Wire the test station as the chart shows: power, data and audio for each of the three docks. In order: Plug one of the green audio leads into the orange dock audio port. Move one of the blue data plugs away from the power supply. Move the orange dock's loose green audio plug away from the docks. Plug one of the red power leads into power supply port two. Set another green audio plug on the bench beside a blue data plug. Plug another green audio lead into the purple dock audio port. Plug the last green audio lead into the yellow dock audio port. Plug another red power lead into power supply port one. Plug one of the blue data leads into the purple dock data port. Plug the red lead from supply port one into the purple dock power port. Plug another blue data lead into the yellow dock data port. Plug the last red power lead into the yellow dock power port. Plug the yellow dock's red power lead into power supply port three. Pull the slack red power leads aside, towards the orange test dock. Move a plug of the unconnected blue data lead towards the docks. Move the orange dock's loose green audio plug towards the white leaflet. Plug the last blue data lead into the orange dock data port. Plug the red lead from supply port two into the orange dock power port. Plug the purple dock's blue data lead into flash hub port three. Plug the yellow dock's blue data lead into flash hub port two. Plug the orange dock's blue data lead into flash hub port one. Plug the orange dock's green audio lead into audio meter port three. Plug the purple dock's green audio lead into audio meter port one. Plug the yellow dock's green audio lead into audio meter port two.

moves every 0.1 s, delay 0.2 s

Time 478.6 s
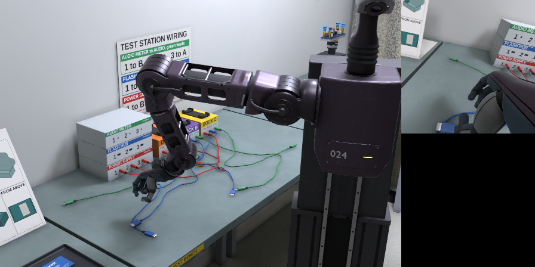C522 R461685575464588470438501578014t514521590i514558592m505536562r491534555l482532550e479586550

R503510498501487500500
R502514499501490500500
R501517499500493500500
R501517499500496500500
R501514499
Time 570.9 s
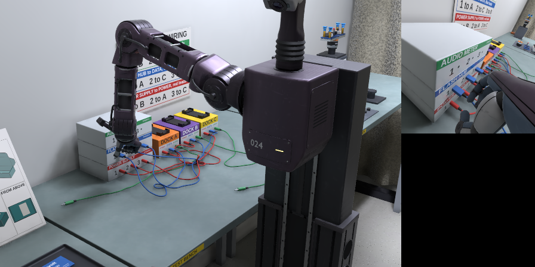C522 R439674630461590518540499592008t514524590i515554591m506536562r492534555l482533550e460571598

R482506482500480501500
R482506482500480501500
R482506483500480501500
R482506483500481501500
R481507483500480500500
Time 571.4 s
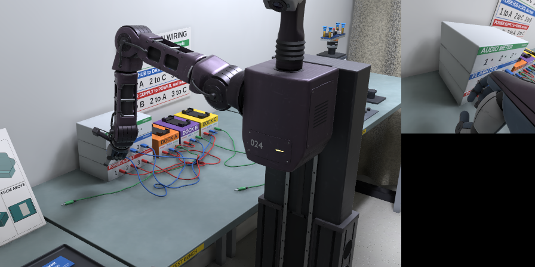C522 R429678621456590503505500600009t514524591i515555591m506536562r492534555l482533550e459575599

R481507483500480500500
R482506483500480501500
R482506482499481501500
R482507483499481501500
R483509484500482500500
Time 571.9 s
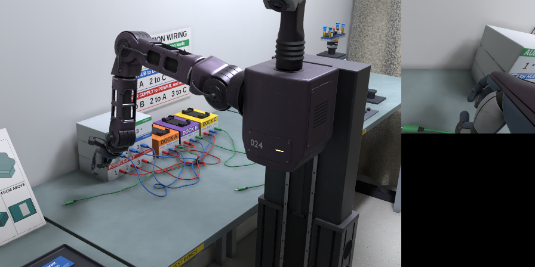C522 R419682612457590487471499596009t514524591i515555591m506536562r492534555l482533550e459579600

R486513487500485500500
R489517490500489501500
R493519493500492501500
R497519495
R499515498500498500500
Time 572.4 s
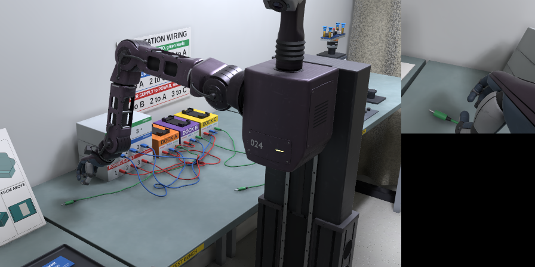C522 R411688605462589475445500583009t514524591i515555591m506536562r492534555l482533550e459586602

R500511499
R501505499
R501501499
hold
hold
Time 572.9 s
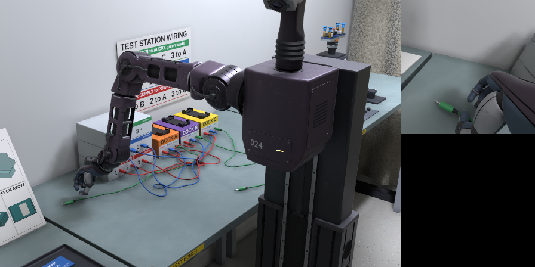C522 R410695604464589474441500581009t514524591i515555591m506536562r492534555l482533550e459594603

R498502498
R495506497
R492510496
R491513496
R493514497
R497512498
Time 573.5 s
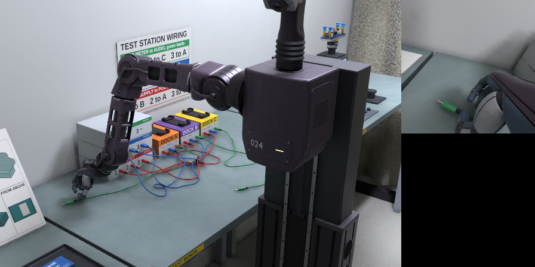C522 R408698603463589474441500581009t514524591i515555591m506536562r492534555l482533550e459597603

R499508499
R501505499
R501502499
hold
hold
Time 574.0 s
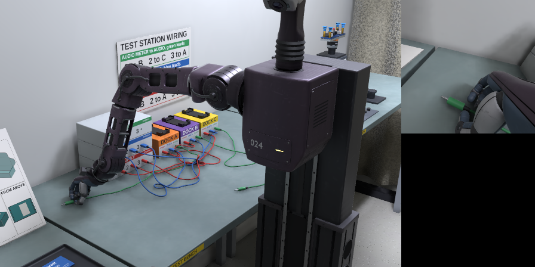C522 R406703603463589474441500581009t514524591i515555591m506536562r492534555l482533550e460604603

Rt500504500i500495500
hold
hold
R500500500i500495500
Rt499502500
Rt499497500i500495500
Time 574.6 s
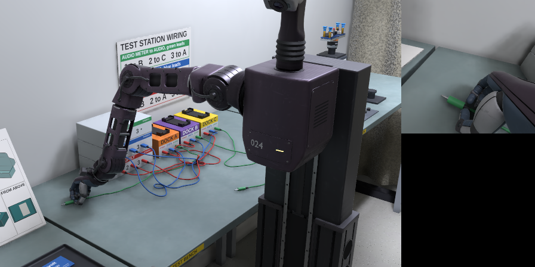C522 R406703602463589474441500581003t515527590i515550591m506536562r492534555l482533550e460604603

Ri500495500
Rt499499500i500499500
Rt500503499i500499498m500501499r500500499
Rt501507498i501497497m500500497r500500497l501500498
Rt500506498i501496498
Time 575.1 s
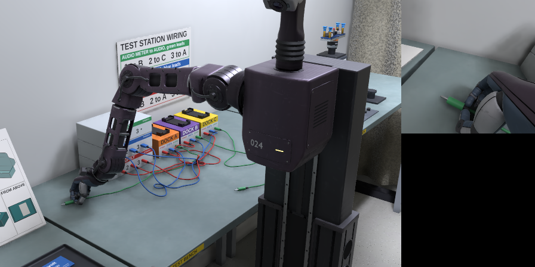C522 R406703603463589474441500581002t515526590i516545592m506536562r492534555l482533550e460604603

Rt500503499i500498499m500500497
Rt500502500i500499500m500500497r500500498l500500498
Ri500499500
Rm500500499r500501499l500501499
Rt500503499i500497499l500501499
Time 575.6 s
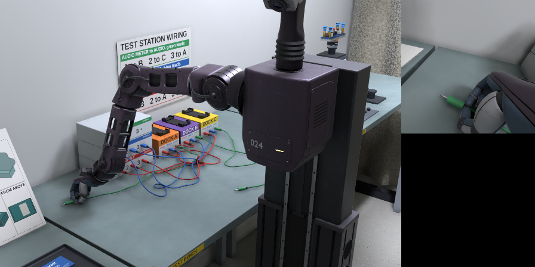C522 R406703603463589474441500581000t515529590i516544591m506537558r492534552l482533548e460604603

R500498499t500504498i501496498m500501499r500501499l500501499
R500495499t500505498m500501498r499501498l500501498
R501488499i501496498
R501481499m500500498r500501498
R501474499l500500499
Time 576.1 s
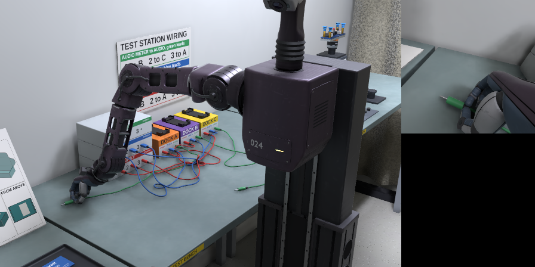C522 R406703603463589474441500581000t515530590i516544591m506537556r492535550l482534545e460603603

R500470499
R500474499499499500500t501505498i501495498m500500499r500500499
R500483499i500496498
R501491500500500500500
Ri500495498
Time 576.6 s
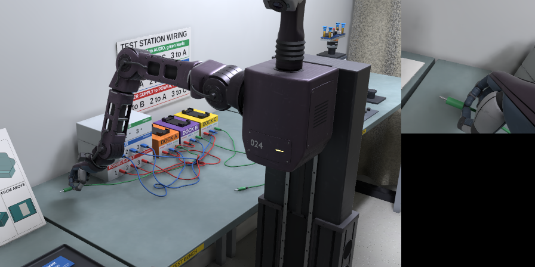C522 R406691603463589473441500581000t515530590i517544591m506537554r492536548l482534544e459590602

hold
hold
R503498501500501500500
R507497504500504500500
R513494508500507500500
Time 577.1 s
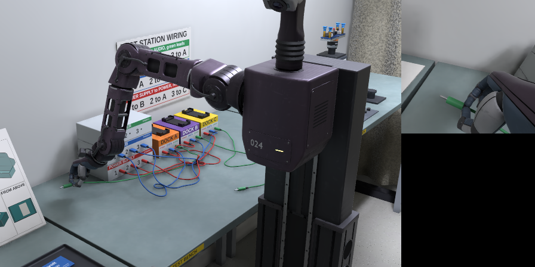C522 R406688603463589473441500581000t515530590i516543592m506537553r492535548l482534544e458588602

R519492512499510499500
R526490516499514499500
R530489520499517499500
R533488522499519499500t500506498i501495497
R534487523499519499500t500507497i501494496l500501499
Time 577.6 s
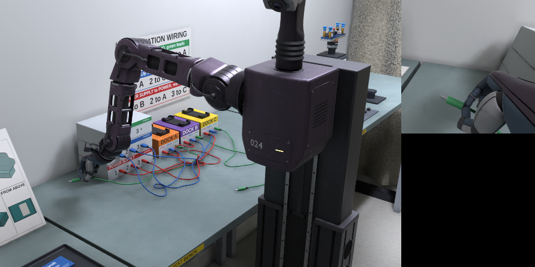C522 R413685608461589478453501588000t515530590i516543592m506537553r492535548l482534544e459583601

R534487523499519499500t501508496i502493495r499501499
R533487523499519499500t501509496i502492495m500501499
R533487522499519499500t501510495i502491494
R533487522499518499500t501511494i502490493
R533487522499518499500e505488500
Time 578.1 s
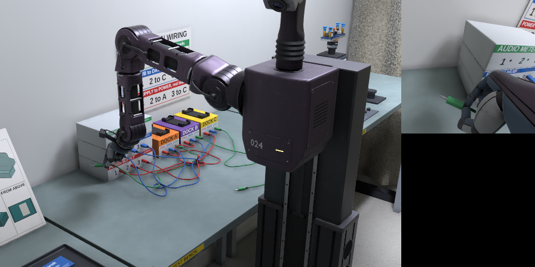C522 R430679621456589490485504599000t514530591i516543592m506537553r491536547l481535543e460575599

R533487523499519499500t502511494e506487501
R533487523499519500500t502510495i502491495
R534487523499519500500t501509496i501492496
R533487522499519500500t501508496i501493496
R533487522498519500500t501507497i501494497
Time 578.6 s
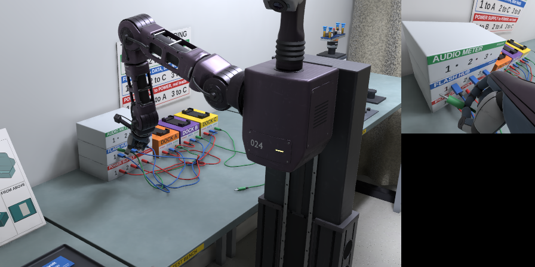C522 R447673633455589502518506598000t514530590i516543591m506538552r491536547l481535543e462568599

R533487523498519500500i500495497
R532487523499519499500t501506497e506491502
R528489522499517499500m500500501
R522492521499515500500t501507496i501494496
R513497519500511500500t501506497i501495497
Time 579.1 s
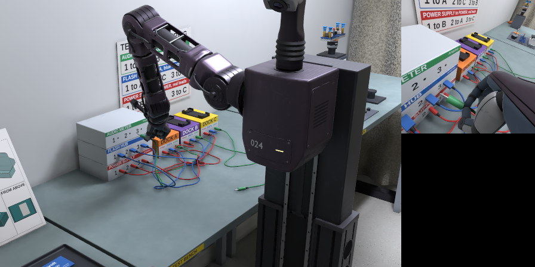C522 R464666646458590514550509586000t514530591i516543592m506538552r491536547l481535543e465563600

R504502517500508500500
R497505514500505500500
R493506510
R493505507
R494504504
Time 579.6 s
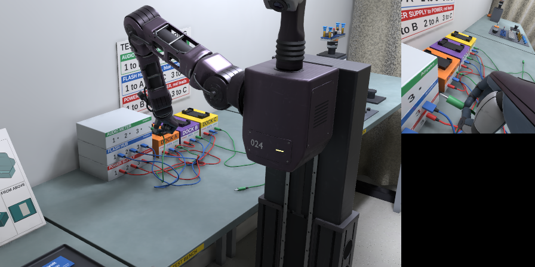C522 R469666656461590521565511576000t514530591i516543592m506538553r491536547l481535543e465564601

hold
hold
hold
hold
hold
hold
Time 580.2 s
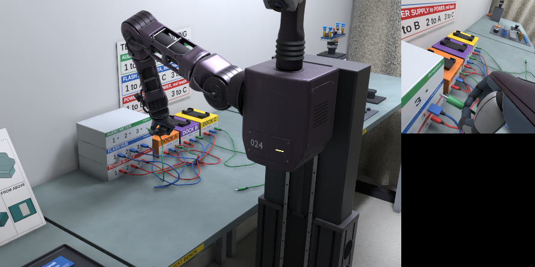C522 R467667658461590521565511575000t514530591i516543592m506538553r491536547l481535543e464567601

R500499498
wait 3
R499501500500501499500
R496502502499501498500
R494503505498502497500
R492504507498502497500
R492503506498501498500
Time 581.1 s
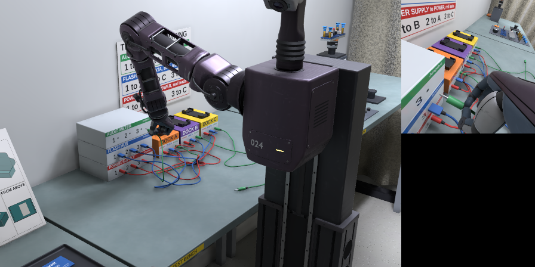C522 R466668659462590521566510575000t514530591i516543592m506538553r491536547l481535543e462568600

R493501504t501507497
R495500503t501506497
R496500502
R497499502
R498499501
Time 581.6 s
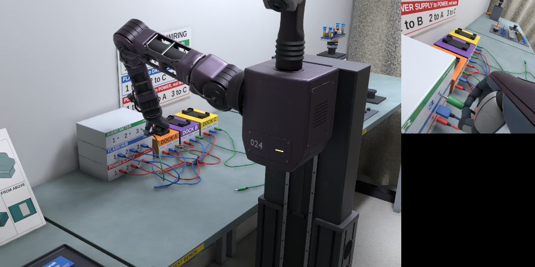C522 R462670662465592519567510573000t514530591i516543592m506538553r491536547l481535543e459573597

hold
Rt501507497i501494496
Rt502508496i502493495
Rt502509496i502492495
Rt502510495i502491494m500500499
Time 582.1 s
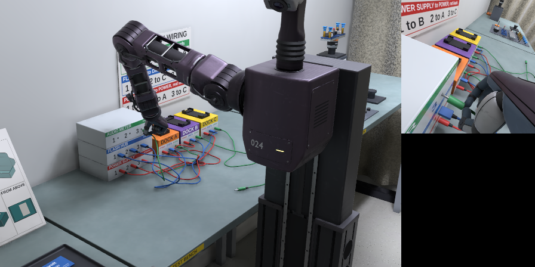C522 R461670662465592519567510573000t513530591i516543592m506538553r491536547l481535543e458574597

Rt502511494i502490493
R499498500t503515492i503487491
R499497500t503517490i503485489
R499495500
R498494501
R497494502i504484488
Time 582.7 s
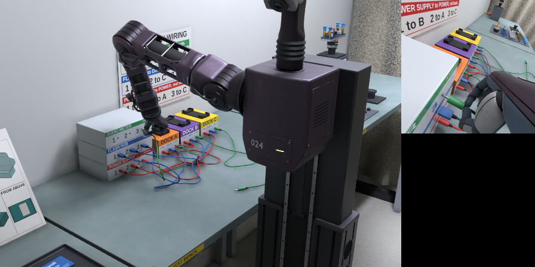C522 R461669662466592519567510573000t513531591i516543592m506538552r491536547l481535543e458574596

R496495503
R494496504
R494498504
R492498505
R491498505
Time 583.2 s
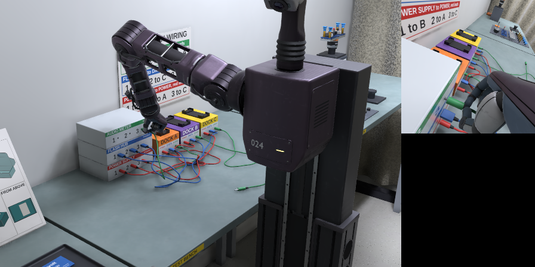C522 R460668663466592518567511573000t513531591i516544592m506538552r491536547l481535543e458573596

R489498505501500501500
R491498504
hold
R492498504
hold
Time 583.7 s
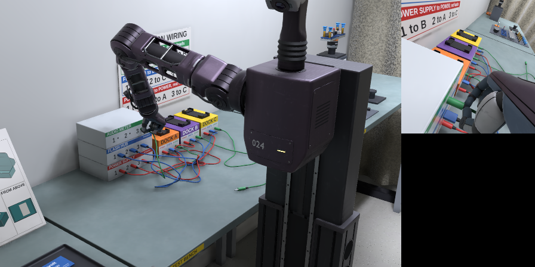C522 R459668664466592518568511573000t513531591i516544592m506538552r491536547l481535543e456575594

hold
R493498503i504485489
R495498502t503514491i503486490
R498498500t503513492i503487491
R501498498t503512493i503488492
R503498497t503511494
R504498497i503489493
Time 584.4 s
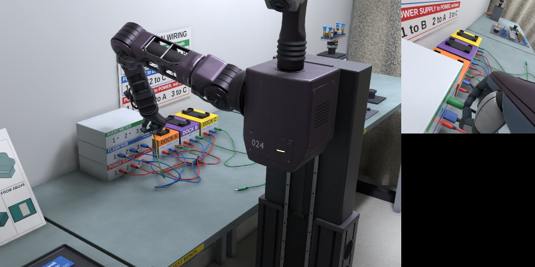C522 R459668664466592518568511573000t513531591i516544592m506538552r491536547l481535543e457575595

R504498497t502509495i502491494
Rt502508496i502492495
Rt502509495i502491494
Rt502510494
Ri502490493
R501499498
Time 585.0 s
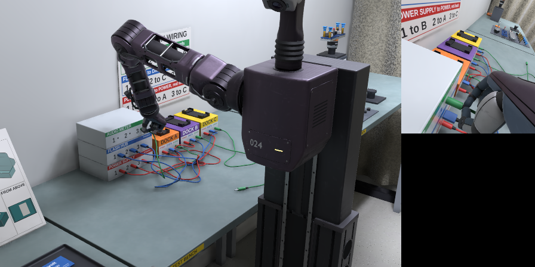C522 R459667664465592519567510573000t514530591i516543592m506538552r491536547l481535543e458573596

hold
hold
R502499499
R501499499
hold
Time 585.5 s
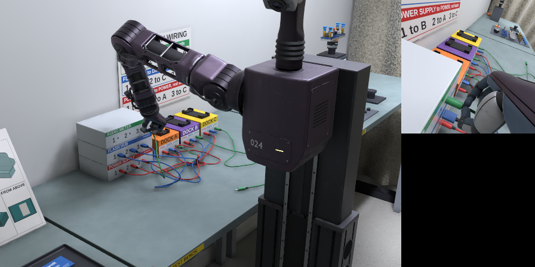C522 R460668664465592519567511573000t515530591i516544592m506538552r491536547l481535543e458573595

hold
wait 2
R502499498t501506496i501495496m500499503r500500501l501499502
R503499497t500500498i499504498m500498506r501498505l500499503
Rt500496499i499509499m499499509l501498506
Rt499495500i498510500r500499503
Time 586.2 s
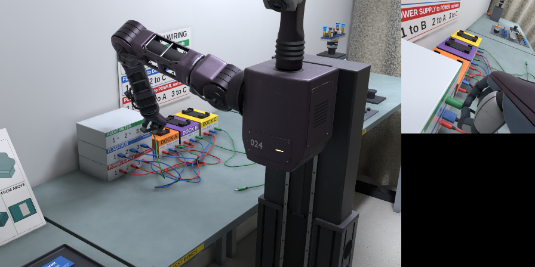C522 R460668664465592519567510573000t515530591i517544592m506537554r491536548l482535544e458573596

Rr500500502
R500499499i499502500m500500502r500500502
Rt500499500l500500501
Rr500500502
hold
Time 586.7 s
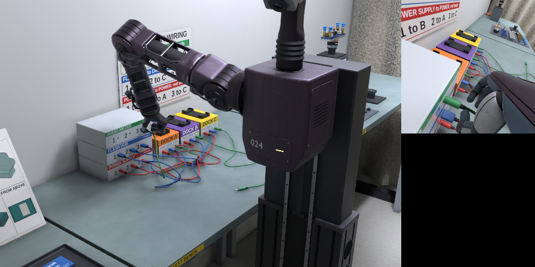C522 R460667663465592519567511573007t514526591i515554592m505537562r492534553l482533549e458573596

R501499499
Rr500499501
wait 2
R502497498
R503493497
R506487494
R510482491
R514480488
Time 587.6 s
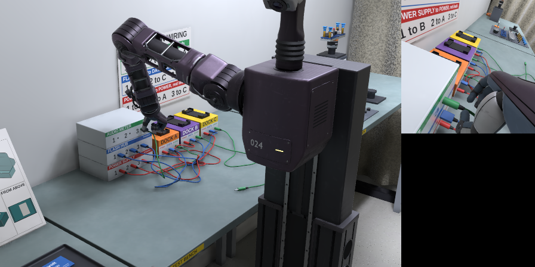C522 R461666663465592519567511573007t514525591i515553592m505536563r492533555l482533550e458572595

R516480487
R514484488
R510489491
R505495495
R502498498
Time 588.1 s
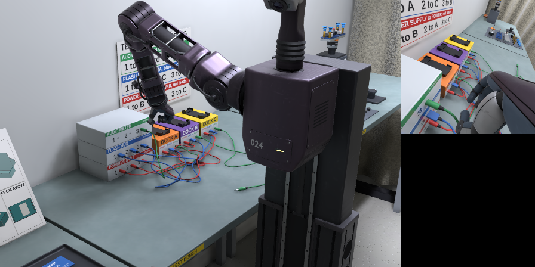C522 R467657658465592519567511573007t514525591i515553592m505536563r492533555l482533550e463560594

hold
hold
B498501500
B493505500
B485510500
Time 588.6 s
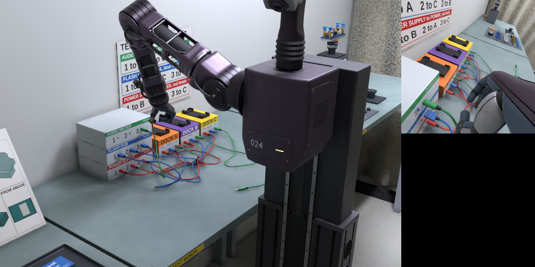C522 R468656657465592519567510573007t514525591i515553592m505536563r492533555l482533550e464559594

B477516500
B470521500
B463525500
B457529500
B452532500
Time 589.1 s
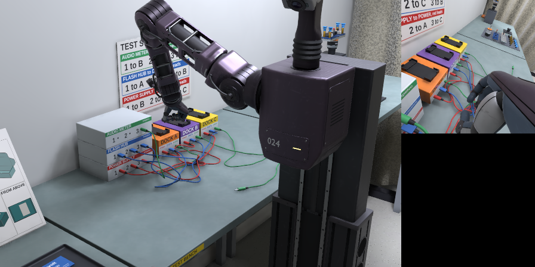C522 R481656661465592519567510573007t514525591i515553592m505536563r492533555l482533550e475558597

B449535500
B446536500
B444538500
B443538500
B443538500
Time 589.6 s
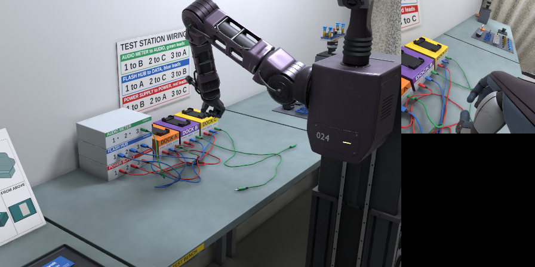C522 R513656670465592519567510573007t514525591i515553592m505536563r492533555l482533550e505559606

B446537500
B449535500
B451533501
B457529501
B463525500
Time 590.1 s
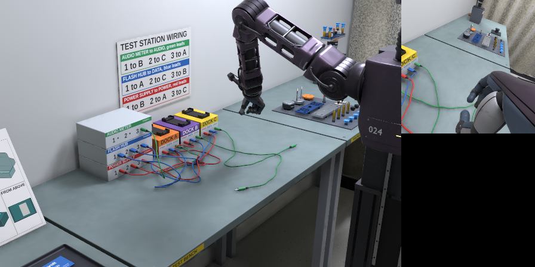C522 R548656680465592519567511573007t514525591i515553592m505536563r492533555l482533550e540559616

B469521500
B476516500
B484511500
B492506500
hold
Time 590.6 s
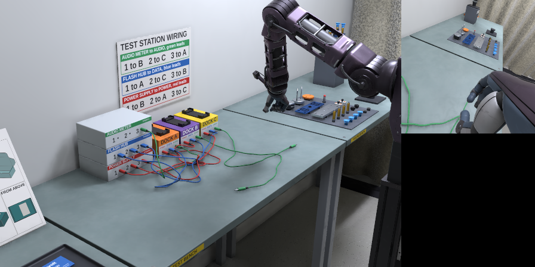C522 R568656686465592519567511573007t514525591i515553592m505536563r492533555l482533550e562559622

hold
hold
hold
hold
hold
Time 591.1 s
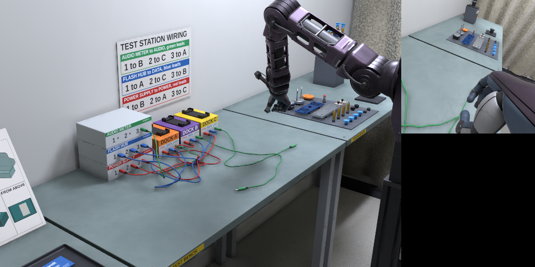C522 R569656686465592519567510573007t514525591i515553592m505536563r492533555l482533550e565559623

hold
R500500498
R499501495500498500500
R498503492501496500500i500501500
R496506486501493500500
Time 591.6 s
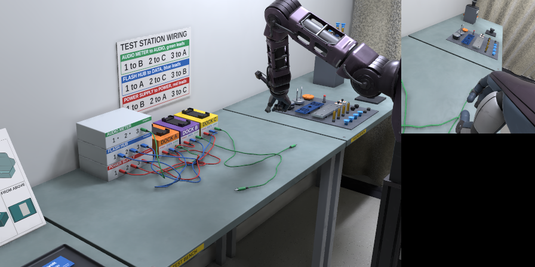C522 R569656686465592519567510573007t514525591i515553592m505536563r492533555l482533550e565559623

R494509479501490500500t500499500
R491512472502486500500
R489514467502483500500
R488516465502482501500
R488516464502482501500
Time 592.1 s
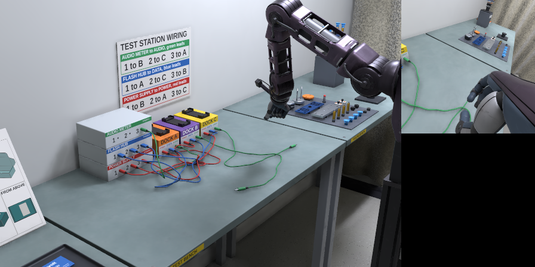C522 R565661677463592515553508584008t514525591i515554592m505536563r492533555l482533550e566558624

R488516464502482501500e498513507
R488517464502481501500
R488517464502481501500
R488516465502481501500
R488516464501481501500
